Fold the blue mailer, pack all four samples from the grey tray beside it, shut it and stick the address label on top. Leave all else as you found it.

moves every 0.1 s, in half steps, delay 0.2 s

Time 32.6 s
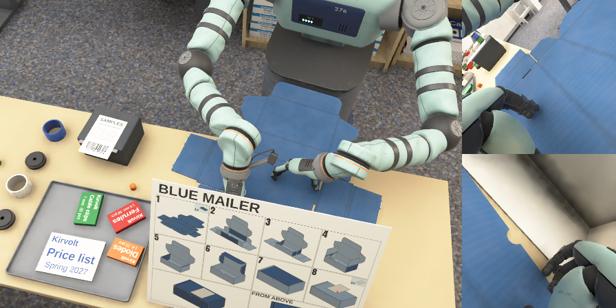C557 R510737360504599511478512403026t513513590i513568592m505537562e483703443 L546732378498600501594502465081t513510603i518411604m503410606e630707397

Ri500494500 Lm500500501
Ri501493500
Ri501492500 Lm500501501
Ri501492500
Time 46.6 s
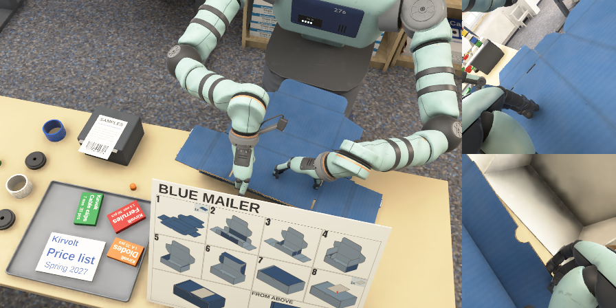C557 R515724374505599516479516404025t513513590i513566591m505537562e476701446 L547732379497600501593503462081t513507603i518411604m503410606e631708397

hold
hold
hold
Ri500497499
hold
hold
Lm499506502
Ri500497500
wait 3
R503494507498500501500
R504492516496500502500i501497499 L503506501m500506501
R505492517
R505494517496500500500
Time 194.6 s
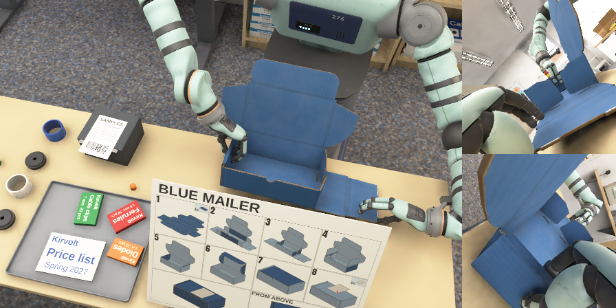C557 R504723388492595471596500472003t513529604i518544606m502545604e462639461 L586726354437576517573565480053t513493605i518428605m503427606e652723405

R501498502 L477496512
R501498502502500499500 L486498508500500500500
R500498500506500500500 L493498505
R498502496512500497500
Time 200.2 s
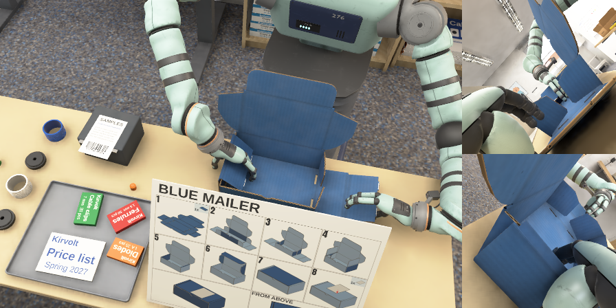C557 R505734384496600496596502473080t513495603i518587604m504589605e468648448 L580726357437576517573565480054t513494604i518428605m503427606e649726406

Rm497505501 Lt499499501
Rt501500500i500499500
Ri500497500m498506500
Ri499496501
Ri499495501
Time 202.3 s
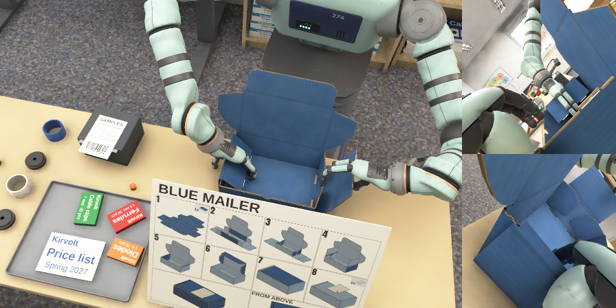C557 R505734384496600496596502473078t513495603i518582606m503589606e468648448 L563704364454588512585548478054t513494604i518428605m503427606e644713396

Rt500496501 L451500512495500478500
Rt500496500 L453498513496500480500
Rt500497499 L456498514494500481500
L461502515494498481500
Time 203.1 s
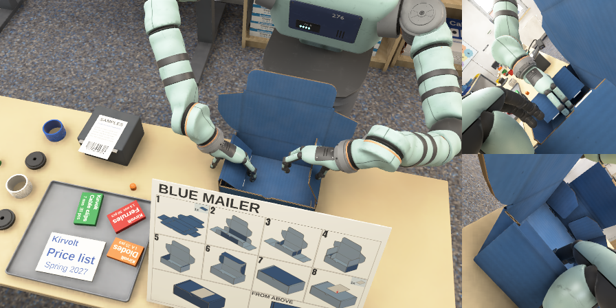C557 R505734384496600496596502473080t513489603i518582606m502594605e468648448 L544704370484599504595517476056t512496604i518428605m503427606e629700388

Rt499501500m502493501 L480520509497500484500
Rm502495500 L487514505498500490500t502493500
Rt499501500m501496500 L494504502498500496500
Rt500502500
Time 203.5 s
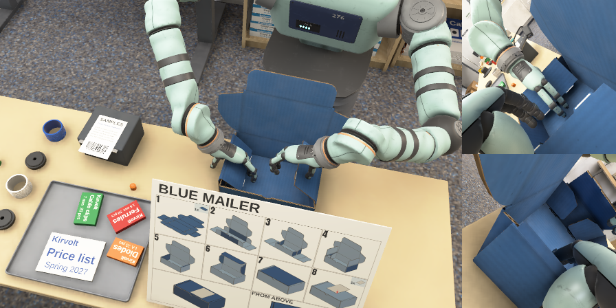C557 R505734384496600497596503473080t513489603i517581606m502593605e468648447 L539708372498600501597502475056t512496604i518428605m503427606e623696387

Rt500502500m500497500 Lt502494501
Rt500502500
Rt500503501
Ri500497500
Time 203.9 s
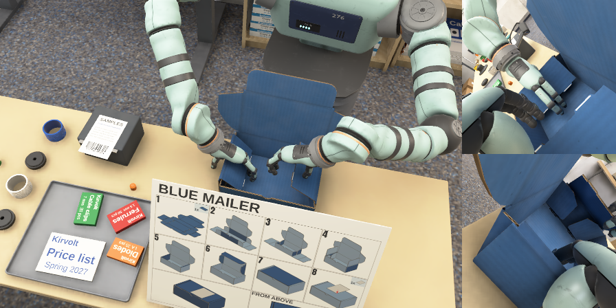C557 R505734384496600497596503473080t513491603i517581606m503590605e468648447 L539709372500600500597500475054t513494604i518428605m503427606e622696387

Rt500503500
Rt501503500m501499500
Rt501501500i500496501
Ri499494502
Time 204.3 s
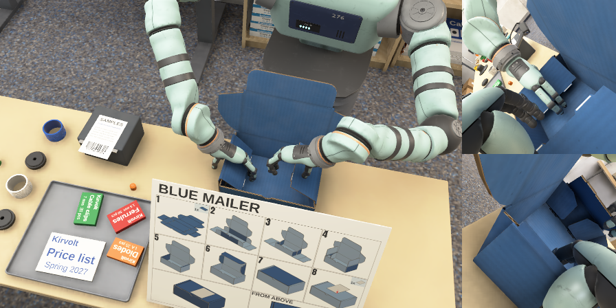C557 R505734384496600497596503473080t513493603i517582606m503589605e468648447 L539709372500600500597500475053t513493605i518428605m503427606e622696387

Rm500499501
Lt501497499
Rm500500501
Ri500496500m500501500
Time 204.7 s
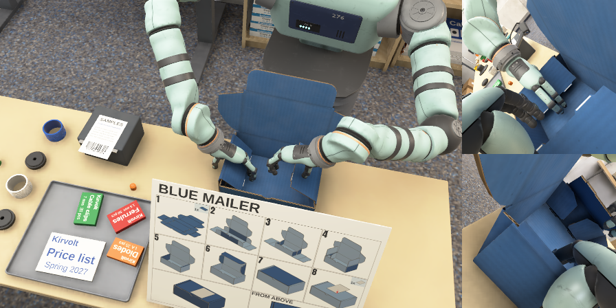C557 R505734384496600497596503473078t514494603i517581606m504589605e468648447 L539709372500600500597500475052t513493605i518428605m503427606e622696387

Rt499500500 Lt501498500
Ri500497500
hold
Rm499501501
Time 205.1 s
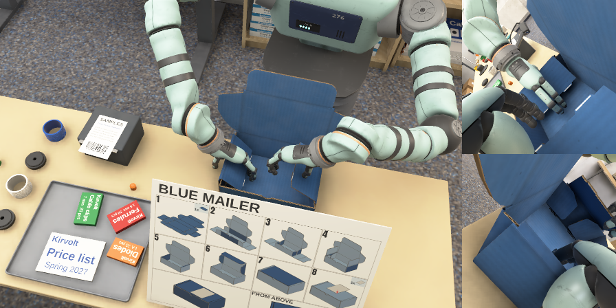C557 R505734384496600497596503473078t514494603i517582606m504589605e468648447 L539709372500600500597500475053t513493604i518428605m503427606e622696387

Ri500496501
Ri500495501m499502501
hold
Ri500494501
Lt500498500
Lt500498501
Ri500494501m498503500
Ri500493501
L501500497
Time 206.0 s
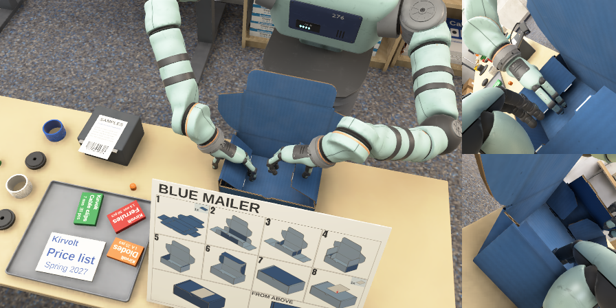C557 R505734384496600496596502473078t513494603i517582606m504589605e468648447 L539709372500600500597500475053t513494605i518428605m503427606e622696387

Rt501500500 L507492497501500502500
L514480496502500504500t500499500
Ri500492502 L520476496502500504500
Rm498504501 L525474494502500504500
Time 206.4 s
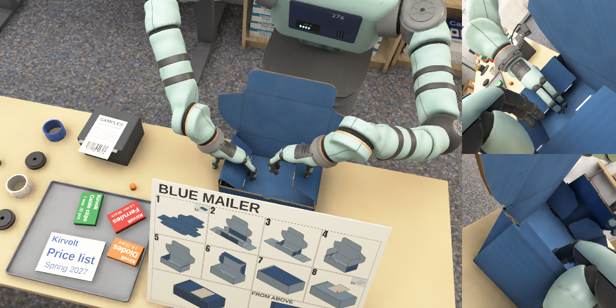C557 R505734384496600496596502473078t513494603i517582606m504589605e468648447 L540708372499600500597501475053t513493605i518428605m503427606e622696387

L532472493502500506500
Ri500493501m499502500 L540472492502500510500
L547474489503500512500t500499499
Ri500494501 L555474487503500512500e542508506
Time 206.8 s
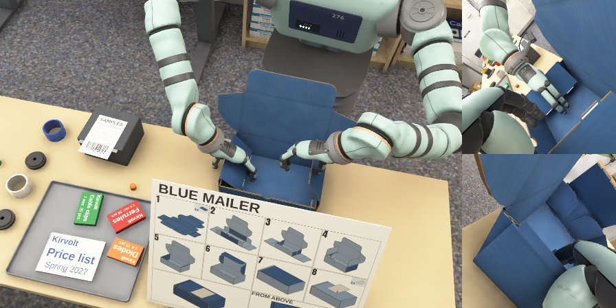C557 R505734384496600496596502473079t514494603i517581606m503591606e468648447 L546702370495600501597505475053t513493605i518428605m503427606e627694386

Rt499500500 L562482487502500514500t500501499
Ri500495501m499501500 L565490485498500516500t500501500
L570496486495498519500
Rm500501500 L571500487492496523500
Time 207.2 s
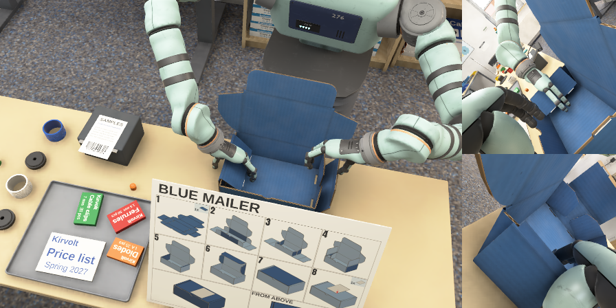C557 R505734384496600496596502473079t514494603i517582606m503591605e468648447 L558697368484599501596516475053t513493604i518428605m503427606e638696388

L570502490492498521500
Ri500496500 L567502489495498519500
Rm500501500 L564506486500498520500e539536531
Rm501500500 L561512485503500518500
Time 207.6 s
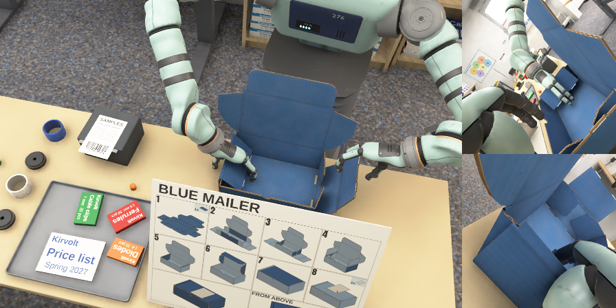C557 R505734384496600496596503473079t513494603i517581606m503591605e468648447 L573697365468594495592530476053t513493604i518428605m503427606e653702395

Rm500499500 L558518484506500515500
Ri500494501 L554518484506500515500
Ri500493502 L534512488
L511506495501500502500
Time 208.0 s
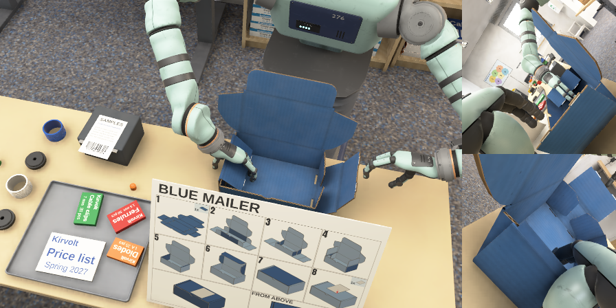C557 R505734384496600496596503473079t513494603i518582605m503591605e468648447 L585699362456590496588542477053t513493604i518428605m503427606e662709402

hold
Ri500494501
hold
Rt500500499
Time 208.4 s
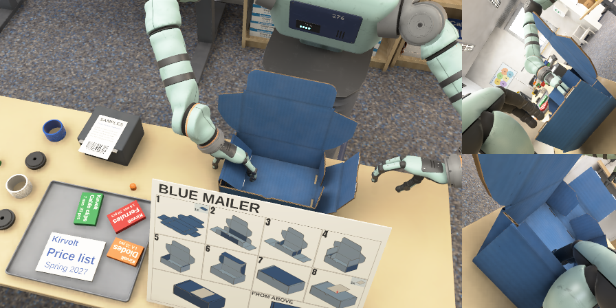C557 R505734384496600497596503473079t513494603i518581606m503590605e468648447 L590701361452588497586546478053t513493604i518428605m503427606e664711404

Ri500495501
L498500496
hold
Rm501500500
Ri500496500 L498498501
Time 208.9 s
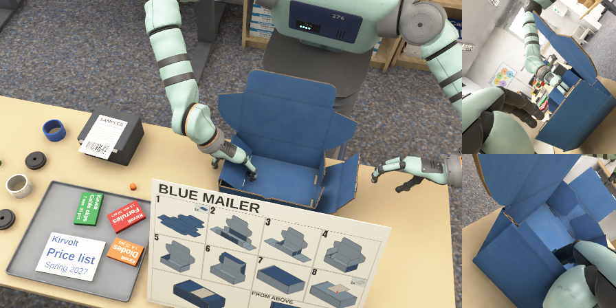C557 R505734384496600497596503473079t513494602i517581606m503590605e468648447 L590701361453588497586546478053t513493604i518428605m503427606e663711404

Rt501500500
hold
Rm500499500
Ri500494502
Ri500493502 L498502501t500497500i500503500m500503499
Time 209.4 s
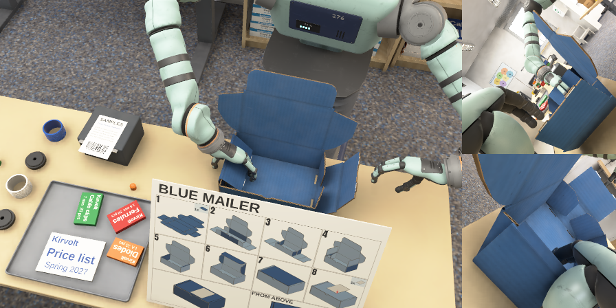C557 R505734384496600497596503473079t514494602i518582606m504590605e468648447 L589701361453588497586546478053t513493604i518428605m503427606e663711404

Ri500494501 L494522502501502502500t500495500i500504500m500502499
L489542505t501482498i499512499m500506499
Rt499500501 L483548505501500502500t500497500i500502500m500501500
L479542507t500503500m500501500
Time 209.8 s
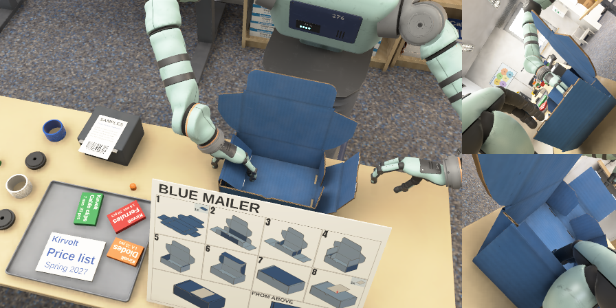C557 R505734384496600497596503473079t514494602i517581606m504589605e468648447 L589703361452588498586546477049t513491604i518430605m503429605e663712404

L473534507
Rt500501500m500501500 L466524508e473526503
L461508510
Ri500493501 L456494510
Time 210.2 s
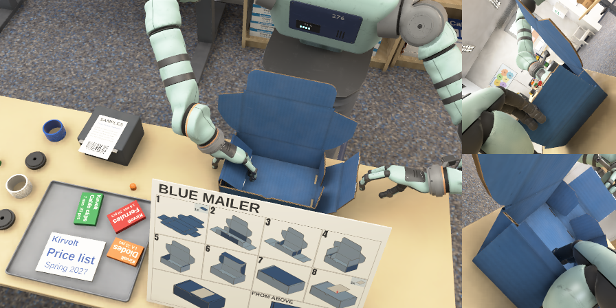C557 R505734384496600497596503473079t513493603i518581606m504589605e468648447 L584712362451587498585547477043t513488604i518433605m503431605e660719406

Rm500501501 L455488511
L453486511
L452486510499500498500
L452488510498500494500m500500501
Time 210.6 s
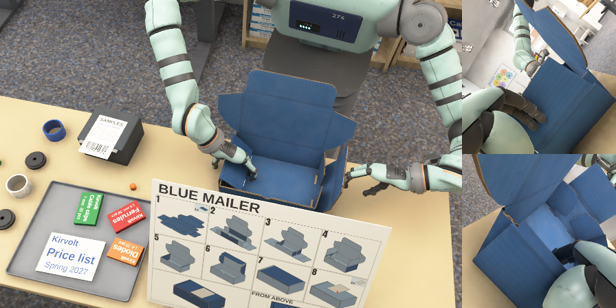C557 R505734384496600497596503473079t513494603i518581606m504590605e468648447 L575713365451587498585547477045t513489604i518432605m503432605e655721405

L453490513497498493500
L454496515494498492500
L455502512493498490500
Rm499501500 L458506509493498490500
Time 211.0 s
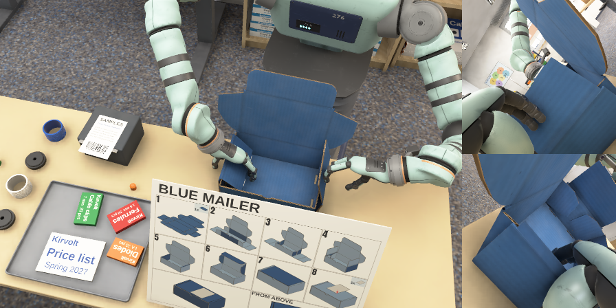C557 R505734384496600496596502473079t513494603i518581606m504590605e468648447 L565710367455589497587543477045t513489604i518432605m503432605e649719401

L465510509491498489500
L471514508488498488500i500497501
L476520506488498488500i500496501
Rt499500500 L480524504486496488500e480510500
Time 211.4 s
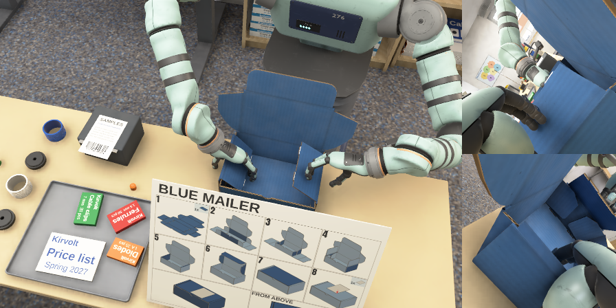C557 R505734384496600496596502473079t513494603i518581606m504589605e468648447 L556712369462592491591535476044t513489604i518435605m503432606e644718398

L488524503489496494500i500497500
L498524501492498501500
L502524499492498506500
L502524499493498505500
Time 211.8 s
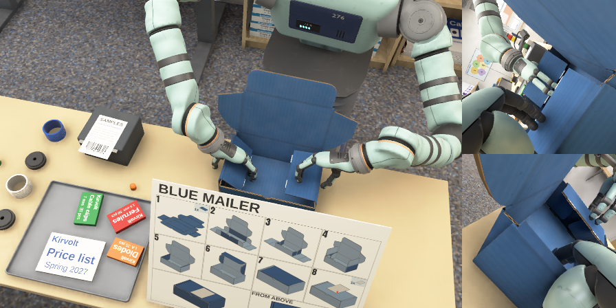C557 R505734384496600496596502473079t513494603i517582606m503590605e468648447 L552717370469593482594526476045t513489604i518431606m503432606e641719398

L502516499495498504500i500501500
Rt501500500 Li500502500
Li500503500
L502502499501500497500m500501499
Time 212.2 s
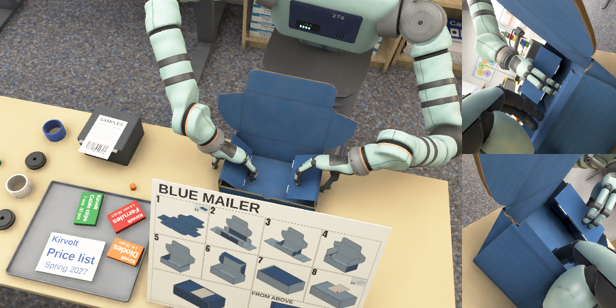C557 R505734384496600497596503473079t513494603i517582606m503590605e468648447 L553721370466591477593529476046t513489604i517429605m503431606e642724402

hold
Li501503500
hold
Li501504500
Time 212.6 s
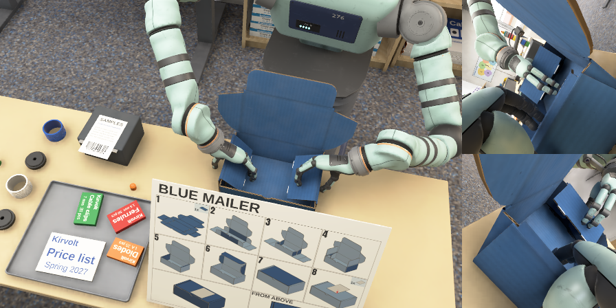C557 R505734384496600497596503473079t513494603i517582606m503590605e468648447 L553721370466591477593528476046t513489604i517430605m503432605e642724402

hold
hold
hold
Rm500500501
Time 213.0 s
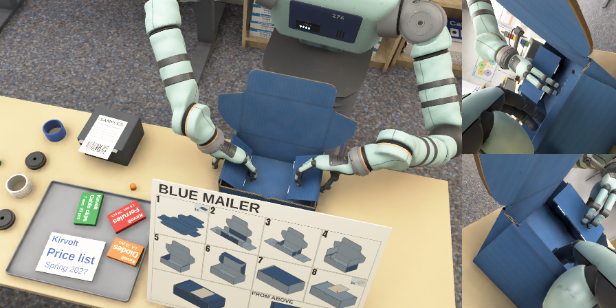C557 R505734384496600497596503473079t513494603i517582606m503590605e468648447 L553721370466591477593528476045t513489604i518432605m503433605e642724402

hold
hold
hold
hold
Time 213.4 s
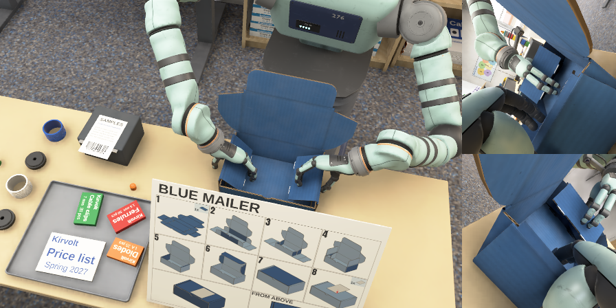C557 R505734384496600496596503473079t513494603i517582606m503590605e468648447 L553721370466591477593528476045t513490604i518432605m503433605e642724402

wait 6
Rt501500500 L500506500497500503500t500499501i500502500
L502512499495498504500i500501500
L502514499495498504500t500499500i500501500
L502514499496498506500
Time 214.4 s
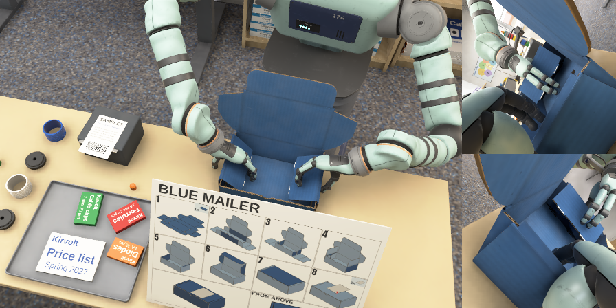C557 R505734384496600496596502473079t514494603i518582606m504590605e468648447 L553721370465591476593529476044t513490604i518433605m503433605e643725403

L504514498496498506500
L504514498496498506500
Li500502500
Rm499500501 Li500503500
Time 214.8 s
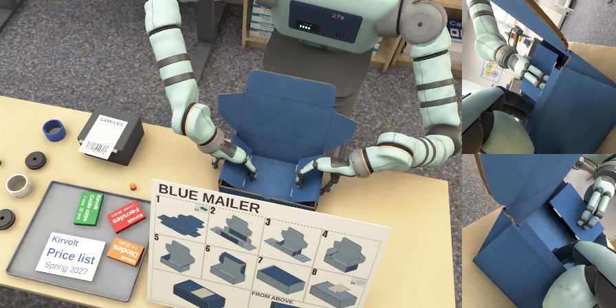C557 R505734384496600496596502473079t514494603i518582606m504590605e468648447 L553724370462588472592532476044t513489604i518432605m503433605e644729406

hold
Li500504500
hold
L499504498497500497500t500495500i500501500m500504500
L500510500492498492500i501500500
L502512499490498491500m500499500
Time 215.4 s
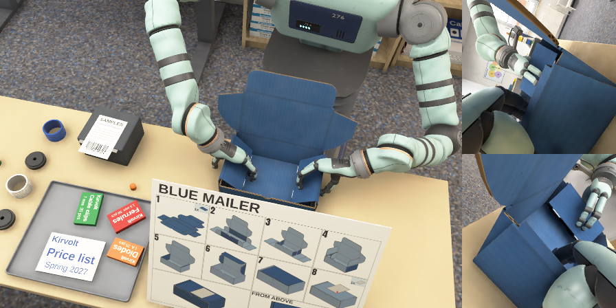C557 R505734384496600496596502473079t514494603i517582606m503590605e468648447 L554725370461587471591533476044t513488604i517431605m503433605e644730407

L503514497490498491500t500495499i500505500m501502500
L503514497492498491500t501480495i500516498m501508499
L501510497t503467488i500526495m501514497
Lt504465485i500529493m501515496
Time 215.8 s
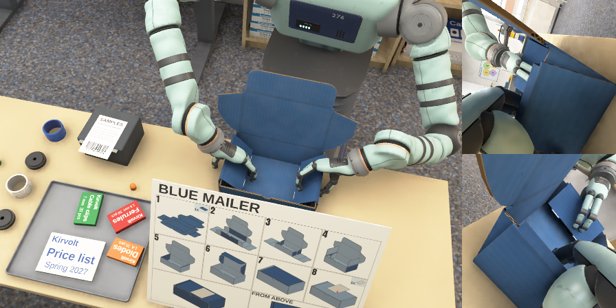C557 R505734384496600496596502473079t514494603i517582606m503590605e468648447 L554727370466587464593527475039t513483604i517430605m503432605e644730407

Lt505465485i499529493m500516496
hold
L498508496499500498500
L500510496498500496500t505465484m501515496
L504514494497498493500
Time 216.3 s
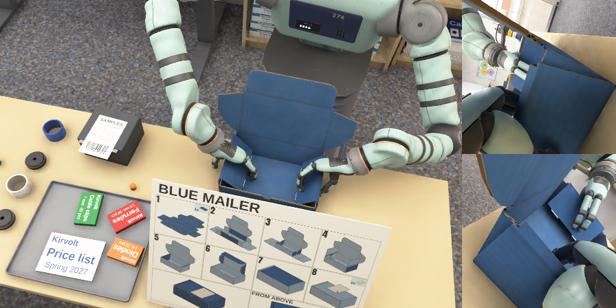C557 R505734384496600496596502473079t514494603i517581606m503590605e468649447 L554727370467587463593525475033t512480604i516434605m503435605e644730407

L505516491494498492500
L507516491493498490500
L509518490495498487500e495500498
L508520488496498486500
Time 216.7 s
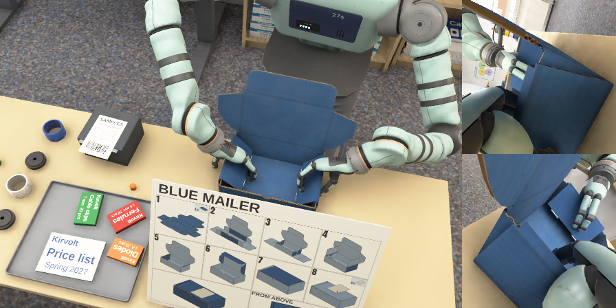C557 R505734385496600496596502472079t514494603i517582606m503590605e468649447 L554727370468586461594523474032t512479603i516433605m502435605e645730407

Rm501499501 L510522487497498484500
Ri501492502 L512522488496496480500
L512524488497496484500
Rt499498501
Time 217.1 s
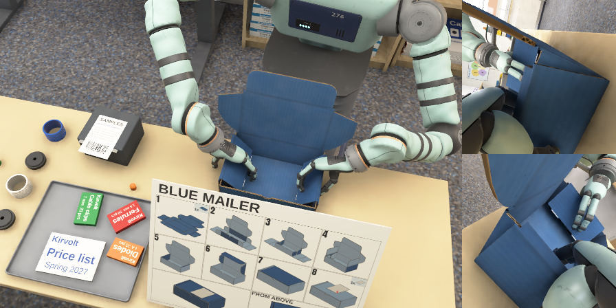C557 R505734385496600496596502472080t514494603i517582606m503591605e468649447 L555727370473586458595517473031t513477603i515432605m502433605e644729406

Rt499496500m501497500 L510524487
hold
Rt499498500
Rm501497501 L510524487500496489500
hold
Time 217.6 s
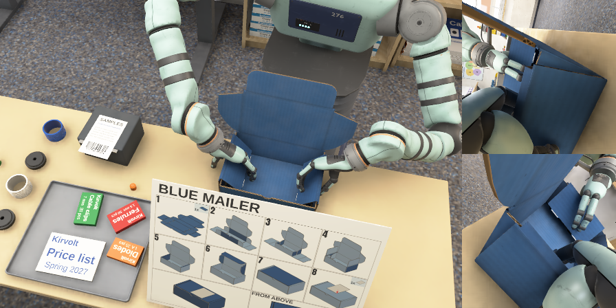C557 R505734385496600496596502472080t513490603i517582606m503590605e468649447 L555727370475587457595514473031t513475603i515430605m501432604e644728405

Ri502492501
hold
R501514497i502493501
R500510500 L509522490
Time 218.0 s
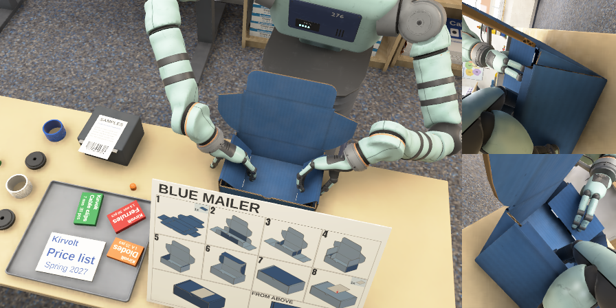C557 R505734385496600496596502472080t513489603i517583606m504590605e468649447 L555727370475587457595514473031t513475603i515430605m501432604e644728405

R500504500i502492501m500497501 L507522491
R500500500 L505522491
R500498500 L504520494
R500494500t500501500i500493501 L502520495
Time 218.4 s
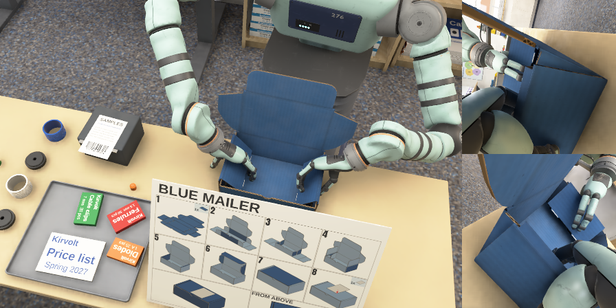C557 R505734385496600496596503472080t513489603i518582606m504590605e468648447 L555727370475587457595513473031t513475603i515431605m502433604e644728405

R500494500i499493501
Ri499494502m500501500
R500496500t500499500
Ri499497500m499502499
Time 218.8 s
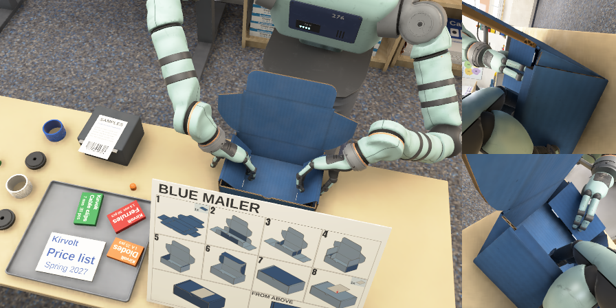C557 R505733385494600497596505473079t513490603i519577606m504588606e469647447 L555727370476587457596513473031t513476603i515431605m502433604e644727405

Ri499498499
Rt500498499i500501500m500511498
Rt499490495i502513497m500519494
Rt499486493i503520493m500518493
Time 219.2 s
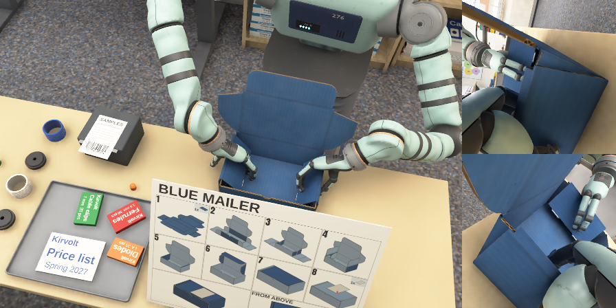C557 R505732385493600497596506473080t513489603i518577607m503590605e469646447 L555727370476587456596513473031t513476603i515431605m502433604e644727405

Rt499488494i504520492m500514494
Ri503519490m500509496
Ri501512493m500507497
hold
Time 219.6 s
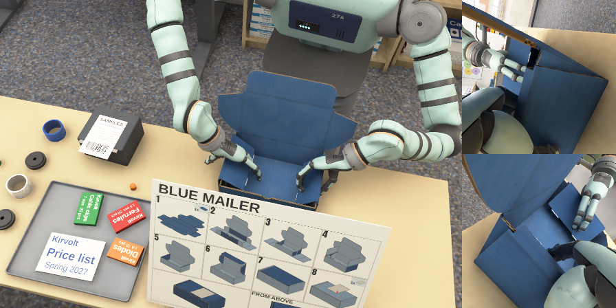C557 R504732385493600497596506473080t512476597i521599599m503612598e469646447 L555727370476587456596513474031t513476603i515431605m502433604e644727405

Ri499502499
hold
hold
hold
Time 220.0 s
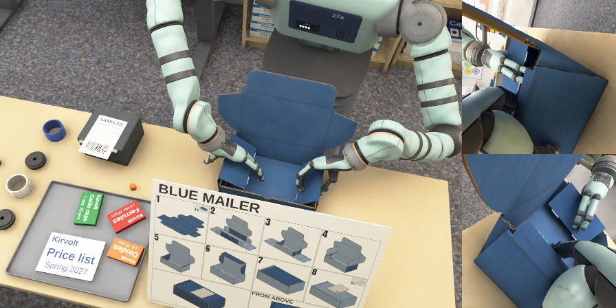C557 R504732385493600497596506473080t512475596i521608594m503617596e469646447 L555727370476587456596513474031t513476603i515431605m502433604e644727405

hold
R501502497
R502502495
Ri500499501
Ri500498502
Rt500499499i500499501
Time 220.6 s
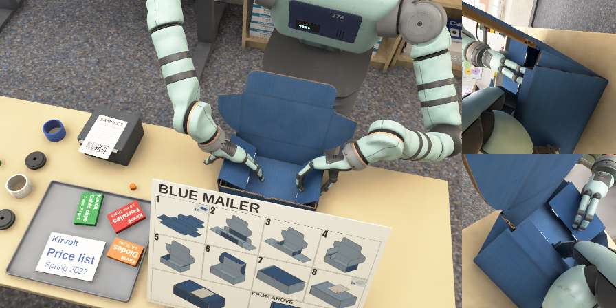C557 R504733384493600497596506473080t512475596i521608594m503617596e469647447 L555727370476587456596513474031t513476603i515431605m502433604e644727405

Rt499498499i500497502
R499498498499500498500t499499499i500496503
R497490499499502492500t496499499i501494504
R494482501497502488500t498498499i501494504
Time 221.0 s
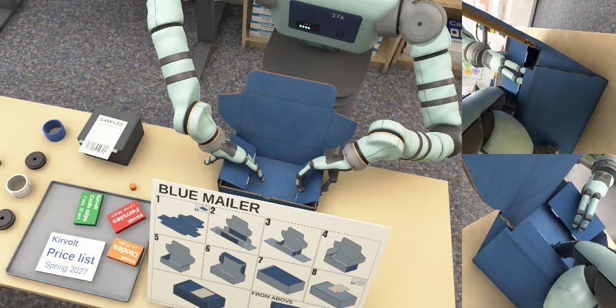C557 R505733384493600497596506473080t511476597i521605596m503617596e469647447 L555727370476587456596513474031t513476603i515431605m502433604e644727405

R493476503496502486500t500499499i500497502
R493472503496504486500t502498499i499501499
R492470501497504488500i499506496
R492466501498504490500i500506496
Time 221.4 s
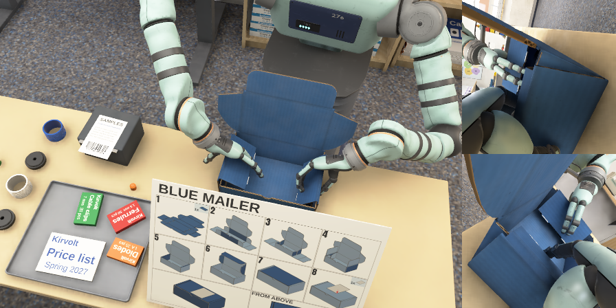C557 R504728385502600495596496471080t510476597i522601599m503617596e465647450 L555727370476587456596513474031t513476603i515431605m502433604e644727405

R490460502498504490500i500506496
R486454502499504492500i500505496
R486450502498506494500i500506496
R486446504498506494500i500505496
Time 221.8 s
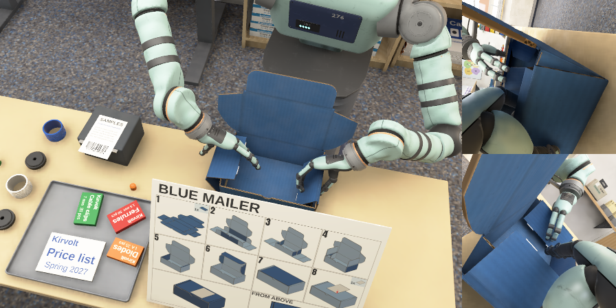C557 R501721385510599492594488468080t511475596i521605596m503617596e461646455 L555727370476587456596513474031t513476603i515431605m502433604e644727405

R486444502500504496500i500505496
R486440502501504497500
R487434501500506500500
R489442500
